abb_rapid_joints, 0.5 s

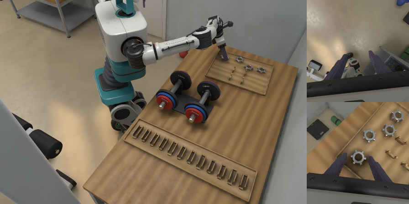R joints 99 10 -113 66 83 -67 76, 657 -96 36, 40 -12 -91, -29 -96 0, 75. L joints 103 102 -78 119 -80 113 -82, 270 480 158, 0 0 -100, 98 -17 0, 75. Torso joints 328. Base. Camera -165 -1083 988, 21 62 -76, 94 -34 -1
T_ROB_R: MoveAbsJ [99.4,10.3,-113.5,65.7,82.8,-66.7,76.4], vmax, fine, tool0;
T_ROB_R: g_MoveTo 75.1;
T_ROB_L: MoveAbsJ [103.1,102.5,-78.0,119.0,-79.9,113.0,-81.7], vmax, fine, tool0;
T_ROB_L: g_MoveTo 74.6;
Set_torso [328.3];
Set_base [0.0,0.0,0.0];

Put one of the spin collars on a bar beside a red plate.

T_ROB_R: MoveAbsJ [98.8,9.4,-115.5,63.7,83.9,-64.6,75.6], vmax, fine, tool0;
T_ROB_L: MoveAbsJ [103.2,102.4,-77.8,118.9,-79.8,113.3,-81.7], vmax, fine, tool0;
Set_torso [326.7];
